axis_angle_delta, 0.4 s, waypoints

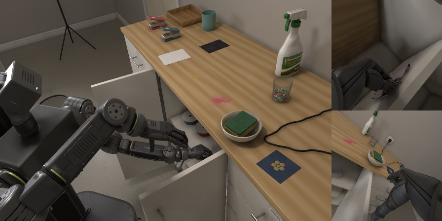R 521 62 983, 16 8 -98, 89 43 17, 81, tips 13 -10 103, 18 89 104, 3 90 105, -11 90 102, -24 88 86. L 548 426 503, 67 29 -68, -63 -27 -73, 1, tips 12 -30 106, 17 -43 106, 3 -44 107, -11 -38 102, -24 -40 92. Camera 773 -417 1562, -35 69 -64, 93 35 -13

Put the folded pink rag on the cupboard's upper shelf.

right position: 0.0 0.0 0.0; rotation: -0.78 -0.39 0.49 0.2; thumb: 0.0 0.0 0.0; index: 0.0 0.0 0.0; middle: 0.0 0.0 0.0; ring: 0.0 0.0 0.0; little: 0.0 0.0 0.0
left position: -0.7 0.5 -0.1; rotation: 0.00 0.04 -1.00 1.6; gripper: 0.0; thumb: 0.1 -1.9 -0.6; index: 0.0 0.8 -0.3; middle: 0.1 0.5 -0.3; ring: 0.0 0.0 0.0; little: 0.0 -0.1 0.0
